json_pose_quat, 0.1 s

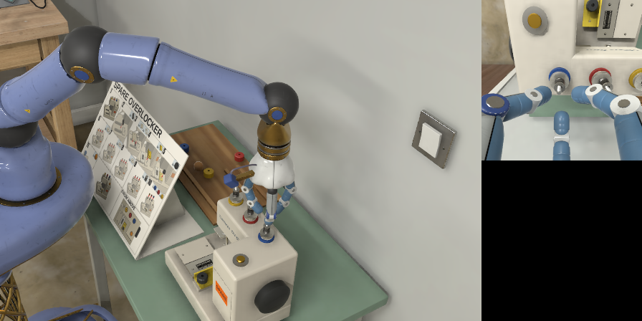R 346 -485 279, 1 0 -100, 68 73 1, 26, tips 0 -21 146, 18 10 146, -18 10 146. Base. Camera -288 -1024 1037, 57 56 -61, 72 -69 4
{"arm": {"position": [0.346, -0.485, 0.279], "rotation": [0.006, 0.366, 0.931, 0.002], "gripper": 0.026, "thumb": [0.000, -0.021, 0.146], "index": [0.018, 0.010, 0.146], "middle": [-0.018, 0.010, 0.146]}, "base": [0.000, 0.000, 0.000]}

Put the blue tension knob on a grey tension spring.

{"arm": {"position": [0.365, -0.452, 0.293], "rotation": [0.003, 0.349, 0.937, 0.003], "gripper": 0.040, "thumb": [0.000, -0.028, 0.146], "index": [0.024, 0.014, 0.146], "middle": [-0.025, 0.014, 0.146]}}
